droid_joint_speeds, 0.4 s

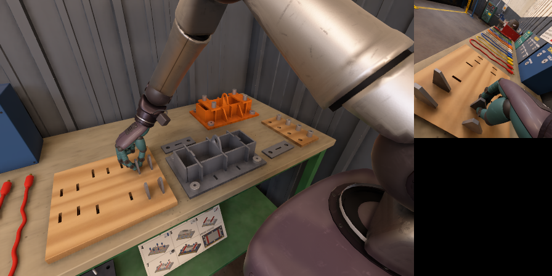R joints -12 60 2 78 -131 -48 68, 559 241 27, -5 0 -100, -1 100 0, 2, tips 15 37 124, 24 54 125, 6 55 125, -10 40 65, -21 39 59. Torso joints 769. Base. Camera 60 273 434, 71 -42 -56, -50 -87 1

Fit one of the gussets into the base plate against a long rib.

[-0.03, -0.20, -0.06, 0.06, -0.03, -0.12, 0.10, 1.00, -0.001, 0.004, -0.003, -0.002, -0.006, -0.003, -0.002, -0.006, -0.003, 0.000, 0.000, -0.007, 0.000, 0.001, -0.007, 0.000, 0.000, 0.000, 0.000]
